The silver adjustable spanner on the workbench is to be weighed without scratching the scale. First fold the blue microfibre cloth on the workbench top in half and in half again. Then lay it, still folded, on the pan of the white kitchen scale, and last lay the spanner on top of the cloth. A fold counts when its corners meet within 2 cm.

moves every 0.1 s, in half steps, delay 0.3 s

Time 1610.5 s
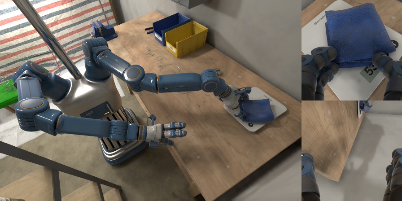C553 R504638306595532496532405499114t500429616i515571617m485570617e380595318 L583647343573566483472506404052t500543615i515468617m485467617e467612367

hold
hold
L500502500
L501504498497502501500
hold
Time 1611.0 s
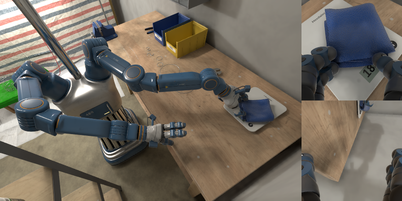C553 R504638306595532496532405499114t500429616i515571617m485570617e380595318 L583647343572566481472503404052t500543615i515468617m486468617e467612367

L500504500497502501500
hold
Lm498499500
hold
hold
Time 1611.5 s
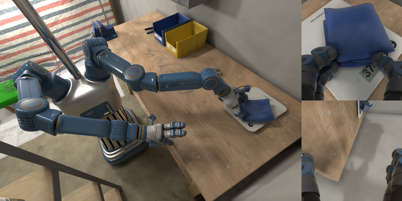C553 R504638306595532496532405499114t500429616i515571617m485570617e380595318 L583647343572566479471501404052t500543615i515468617m487468617e467612367

L501494498
L500486500
L500482500
L500482500
L500488500
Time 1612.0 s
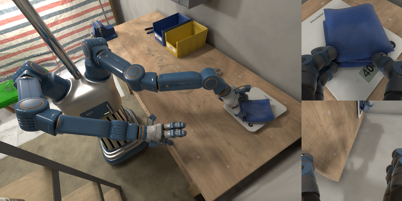C553 R504638306595532496532405499114t500429616i515571617m485570617e380595318 L583646343572566479471501404053t500543615i515468617m486467617e467611367

hold
hold
Lt500492500i500492500m500491500
Lt500491501i500490501m500489501
Lt500491501i500490501
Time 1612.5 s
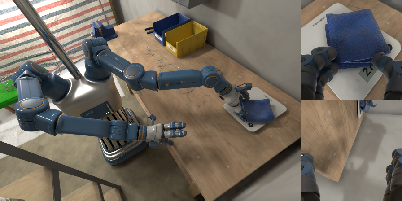C553 R504638306595532496532405499114t500429616i515571617m485570617e380595318 L583644343572566479471501404053t500543615i515468617m485467617e467610367

Lt500491500i500490500m500490500
Lt500493500i500491500m500491500
Li500491499
Lt500497500
hold
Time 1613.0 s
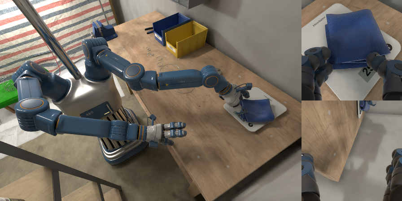C553 R504638306595532496532405499114t500429616i515571617m485570617e380595318 L583644343572566479471501404053t500532616i515456618m485455618e467610367

hold
L496502491498502499500
L491506482498504499500
L493508483
L497510492500502500500
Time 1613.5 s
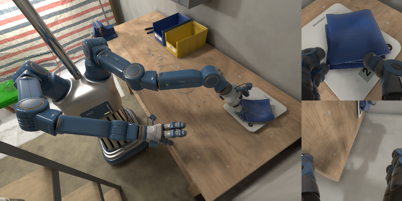C553 R504638306595532496532405499114t500429616i515571617m485570617e380595318 L582644342572566478470501404056t500529616i515450617m485450618e467610367

L498512499
L497512501
hold
L500502500
hold
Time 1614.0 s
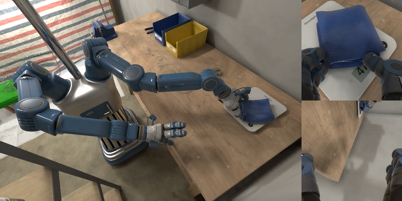C553 R504638306595532496532405499114t500429616i515571617m485570617e380595318 L581647340572566477469501405056t500529616i515450617m485450618e466612366

hold
Lt500506500
hold
hold
hold
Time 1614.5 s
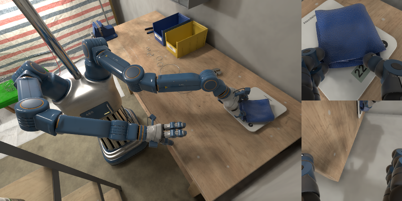C553 R504638306595532496532405499114t500429616i515571617m485570617e380595318 L581647340572566477469501405057t500529616i515450617m486450618e467612367

hold
hold
hold
hold
hold
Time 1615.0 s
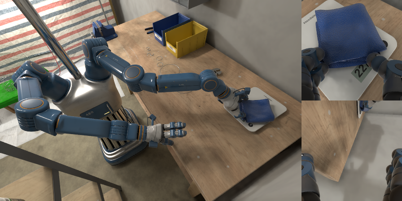C553 R504638306595532496532405499114t500429616i515571617m485570617e380595318 L581647340572566477469501405062t500534616i515450617m486450618e467612367

L497494501
L497488501
L497484501
L496482503
L495482502
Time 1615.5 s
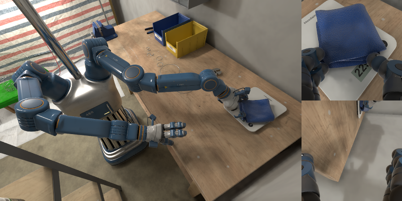C553 R504638306595532496532405499114t500429616i515571617m485570617e380595318 L581646340571566477469501405062t500535616i515450617m485450618e466611366

L497486501
L499492502
hold
hold
hold
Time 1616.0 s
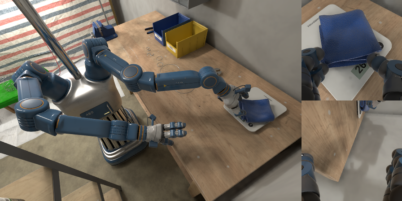C553 R504638306595532496532405499114t500429616i515571617m485570617e380595318 L580643340572566477469501405062t500535616i515450617m485450618e465609365

Lt500494500i500494500
Lt500492501i500493500
Lt500492501i500493500
Lt500491500i500494500
Lt500494499i500495500
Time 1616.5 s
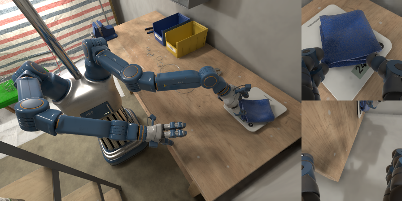C553 R504638306595532496532405499114t500429616i515571617m485570617e380595318 L580643340572566477469501405060t500531616i515447617m485450618e465609365

Li500496500
Li500497500
hold
hold
Li500499500
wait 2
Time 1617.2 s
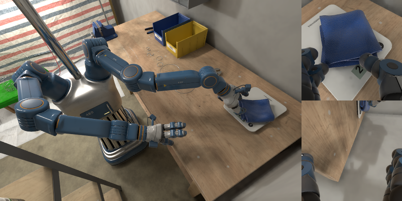C553 R504638306595532496532405499114t500429616i515571617m485570617e380595318 L580643340572566477469501405056t500523616i515439618m485450618e465609365

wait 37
Lm500510500
hold
hold
hold
hold
hold
hold
hold
hold
L503500499500496500500
L505502498503492499500
L505506498503492499500
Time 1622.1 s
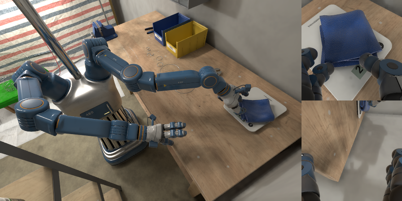C553 R504638306595532496532405499114t500429616i515571617m485570617e380595318 L580643340572566477469501405051t500523616i515439618m485459618e465609365

L504508497503492499500
L503508499
L500510500
L499510502
L500510500
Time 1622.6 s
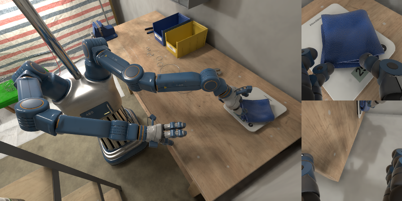C553 R504638306595532496532405499114t500429616i515571617m485570617e380595318 L582644339573566483475503403051t500523616i515439618m485460618e467611367

L500510500
L499510502
L499508502
L500504500
hold
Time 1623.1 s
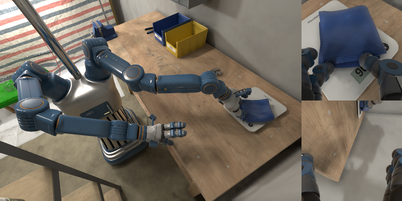C553 R504638306595532496532405499114t500429616i515571617m485570617e380595318 L582647339573566483475503403051t500523616i515439618m486460618e467612367

hold
Lt500507500
hold
hold
hold
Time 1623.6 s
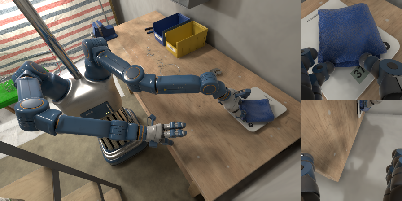C553 R504638306595532496532405499114t500429616i515571617m485570617e380595318 L582648339573566483475503403051t500523616i515439618m487460618e467612367

hold
hold
hold
hold
hold
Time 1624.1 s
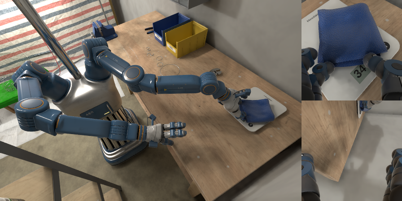C553 R504638306595532496532405499114t500429616i515571617m485570617e380595318 L582648339573566483475503403057t500529616i515439618m487460618e467612367

L498502504
L494502508
L493502510
L491502509
L491502509
L493502510
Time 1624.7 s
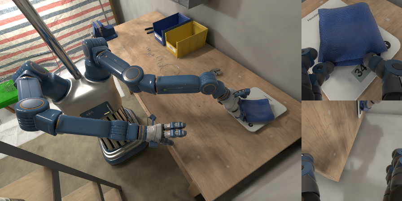C553 R504638306595532496532405499114t500429616i515571617m485570617e380595318 L581648340573566483475503403057t500530616i515439618m488460618e465612365

L493502510m497499500
L492504507
L495504504
L498502504
L499502502
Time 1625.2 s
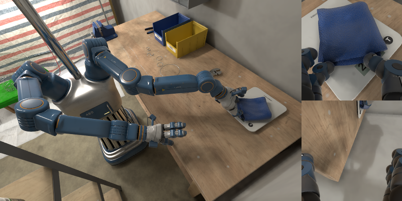C553 R504638306595532496532405499114t500429616i515571617m485570617e380595318 L579648343573566483475503403057t500530616i515439618m488460617e462613363

hold
hold
L497496501
L497488501
L493482501
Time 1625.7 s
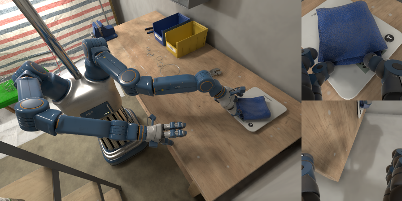C553 R504638306595532496532405499114t500429616i515571617m485570617e380595318 L578648343573566483475503403057t500530616i515439618m488460617e462613362

L489478503
L484478505
L481478506
L479480505
L484484505
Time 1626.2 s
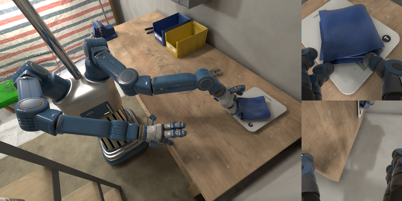C553 R504638306595532496532405499114t500429616i515571617m485570617e380595318 L577644344573566483475503403058t500530616i515439618m485460618e459610360

L491492504
hold
hold
Lt500511500i500508501m500488500
Lt500514502i500512502
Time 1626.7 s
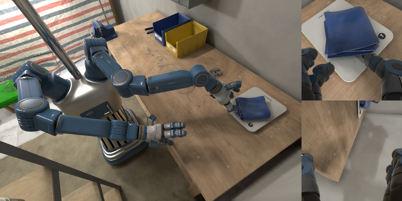C553 R504638306595532496532405499114t500429616i515571617m485570617e380595318 L573641345573566483475503403058t500530616i515439618m485460618e456609357

Lt500514502i500507503m500488500
Lt500514500i500505502m500490499
Lt500512499i500505502m500492499
Lt500510498i500505502
Lt500507499i500505502m500496500
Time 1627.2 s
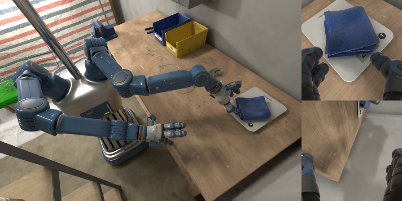C553 R504638306595532496532405499114t500429616i515571617m485570617e380595318 L573641345573566483475503403074t500544618i515447620m485448618e456609357

Li500505502
Li500505502
Li500505502
Li500505502
Li500505501
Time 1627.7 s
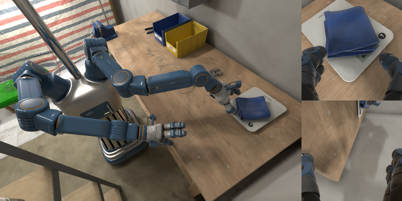C553 R504638306595532496532405499114t500429616i515571617m485570617e380595318 L573641345573566483475503403084t500554616i515453622m485442617e456609357

Lt500491500i500496499m500508501
Lt500486500i500511499m500512501
Lt500489502i500506501m500512501
Lt500491502i500506501m500512500
Lt500491502i500506501m500511500
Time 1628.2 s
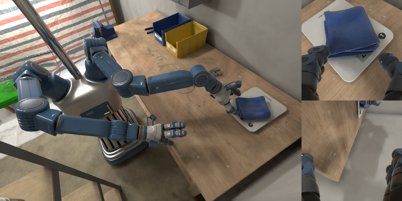C553 R504638306595532496532405499114t500429616i515571617m485570617e380595318 L573641345573566483475503403074t500548616i515456623m485446618e456609357

Lt500490500m500511499
Lt500489499i500506500m500510499
Lt500488498i500506500m500509499
Lt500489499i500506500m500508500
Lt500490499i500506500m500506500
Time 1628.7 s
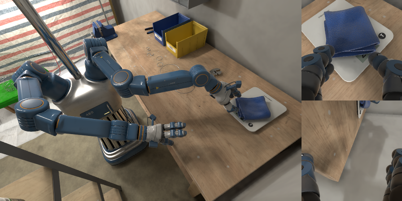C553 R504638306595532496532405499114t500429616i515571617m485570617e380595318 L573641345573566483475503403048t500535618i515465625m485461618e456609357

Lt500493499i500507500
Li500508499
Li500510498
Li500512497
Li500510497
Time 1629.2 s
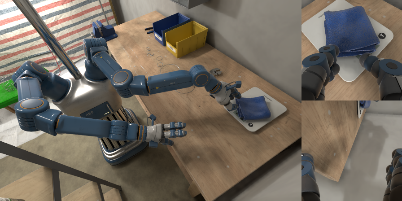C553 R504638306595532496532405499114t500429616i515571617m485570617e380595318 L573641345573566483475503403028t500522616i515473625m485469617e456609357

Li500509497
Li500507498
hold
Li500503499
hold
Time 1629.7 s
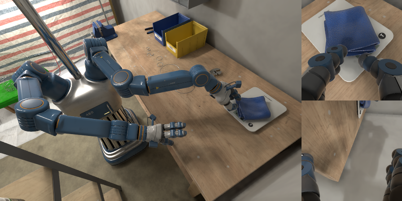C553 R504638306595532496532405499114t500429616i515571617m485570617e380595318 L573641345573566483475503403021t500521616i515486621m485470617e456609357

hold
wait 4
L509498500504506497500
L522500498509510496500
L533502497512514495500
L538502497514518494500
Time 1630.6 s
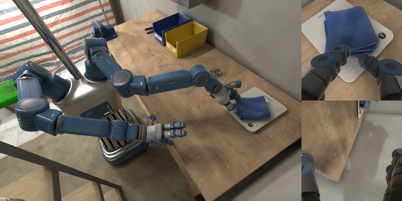C553 R504638306595532496532405499114t500429616i515571617m485570617e380595318 L573641344573566482473504404019t500521616i515489620m485470617e456609358

L539500498515520492500
L538502497515518492500
L530506498512514495500
L522510498507510495500
L510514498504506497500
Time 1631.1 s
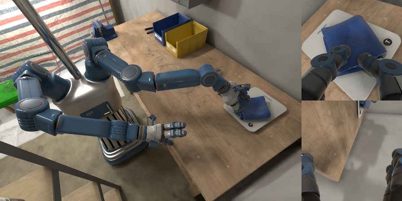C553 R504638306595532496532405499114t500429616i515571617m485570617e380595318 L583642343574564480459519411019t500521616i515489620m485470617e467610367

L500516500
L498514499
L500512500
L499508502
hold
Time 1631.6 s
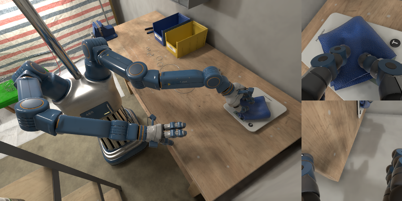C553 R504638306595532496532405499114t500429616i515571617m485570617e380595318 L586645343574564479455523413019t500521616i515489620m485470617e470611370

hold
hold
L501502503500508500500
L503502504500514500500
L503502506500520500500
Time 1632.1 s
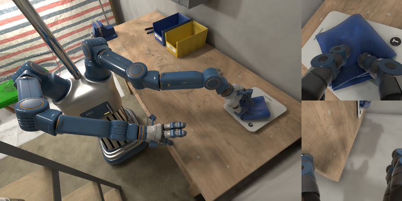C553 R504638306595532496532405499114t500429616i515571617m485570617e380595318 L586646343574564479455523413019t500521616i515489620m485470617e470612370

L503502506500524500500
L503502508499528502500
L503502508499530502500
L503502508500528500500
L503502506500526500500
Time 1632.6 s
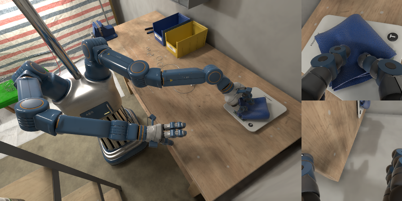C553 R504638306595532496532405499114t500429616i515571617m485570617e380595318 L587646344568564465440523424018t500521616i515489620m485470617e473610373

L503500506500522500500
L503500506500516500500
L501502503500510500500
hold
hold
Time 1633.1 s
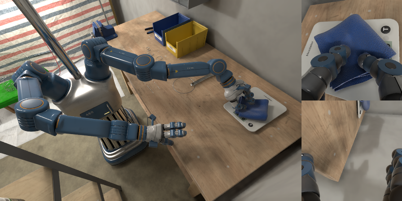C553 R504638306595532496532405499114t500429616i515571617m485570617e380595318 L587646346559564451425523438018t500521616i515489620m485470617e478609381

L502492501
L501482503
L498476504
L494476503
L483482511
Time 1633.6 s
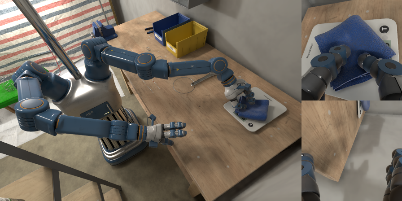C553 R504638306595532496532405499114t500429616i515571617m485570617e380595318 L588645346559564450424522439018t500521616i515489620m485470617e479608382

L472488519e470498457
L472494519e474504464
hold
L498498504
hold
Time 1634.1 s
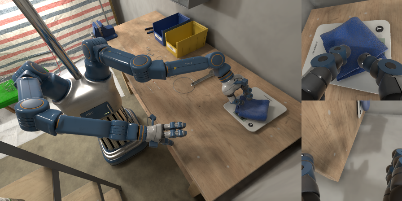C553 R504638306595532496532405499114t500429616i515571617m485570617e380595318 L583641349559564450424523440019t500521616i515489620m485470617e473607374

hold
Lt500503500m500495500
Lt500508500m500489502
Lt500511502m500489502
Lt500512502m500488501
Lt500513502m500488501
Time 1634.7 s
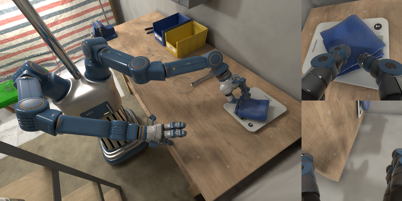C553 R504638306595532496532405499114t500429616i515571617m485570617e380595318 L582641349559564450424523439020t500522616i515489620m485468617e473607374

Lt500512501m500488500
Lt500511500m500489499
Lt500511499m500490498
Lt500511499m500491498
Lt500511498
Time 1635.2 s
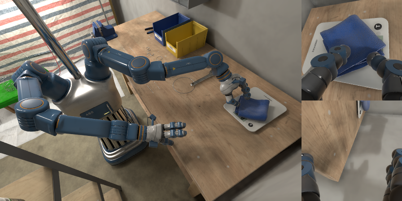C553 R504638306595532496532405499114t500429616i515571617m485570617e380595318 L582641349559564450424523439045t500538618i515489620m485452620e473607374

Lt500509498
hold
hold
L497500496497494501500t500501500
L496500491496486503500
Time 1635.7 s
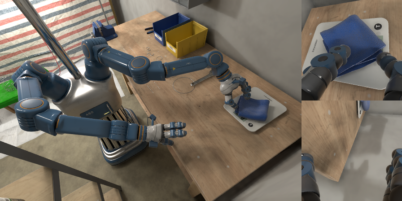C553 R504638306595532496532405499114t500429616i515571617m485570617e380595318 L582641349559564450424523439064t500552616i515489620m485442618e473607374

L494500486495478504500
L495502484495472506500
L492502480495468506500
L492502480493466505500
L492502480493468505500
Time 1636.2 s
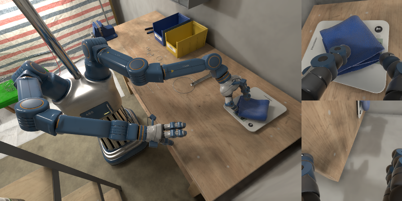C553 R504638306595532496532405499114t500429616i515571617m485570617e380595318 L582641347563564455431519430066t500554616i515489620m485442617e470607369

L492502480493470505500
L495504484495474506500
L496510486495482504500
L497518496499490502500
L498520499499496502500
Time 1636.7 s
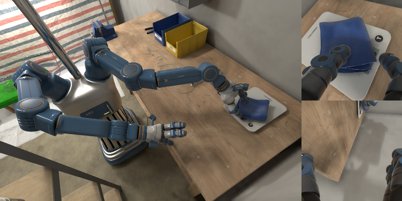C553 R504638306595532496532405499114t500429616i515571617m485570617e380595318 L580642341570565471454510412066t500554616i515489620m485442617e465607364

L500516500
L499514502
L499512502
L500512500
hold
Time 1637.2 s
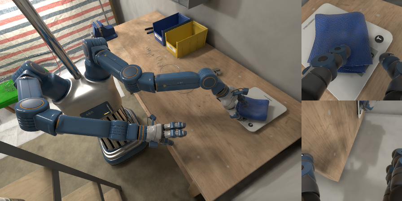C553 R504638306595532496532405499114t500429616i515571617m485570617e380595318 L579646340571566475460508409066t500554616i515489620m485442617e464610364

hold
hold
Lt500485500
Lt500486501
Lt500487500
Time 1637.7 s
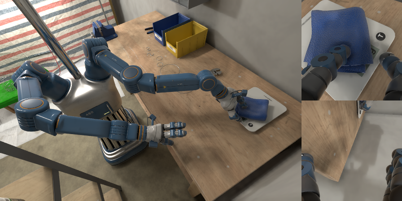C553 R504638306595532496532405499114t500429616i515571617m485570617e380595318 L579648340571566475460508409066t500554616i515489620m486441617e464611364

Lt500488500
Lt500489500
Lt500489500
Lt500490499
hold
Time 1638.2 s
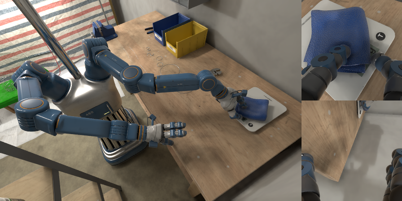C553 R504638306595532496532405499114t500429616i515571617m485570617e380595318 L579648340571566475460508409050t500538617i515489620m486441617e464611364

hold
hold
hold
hold
hold
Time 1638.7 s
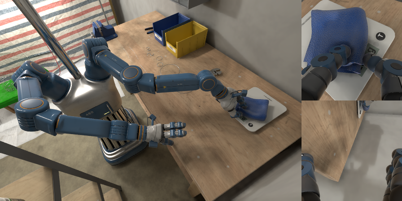C553 R504638306595532496532405499114t500429616i515571617m485570617e380595318 L579648340571566475460508409040t500527616i515489620m486441617e464611364

hold
hold
hold
hold
hold
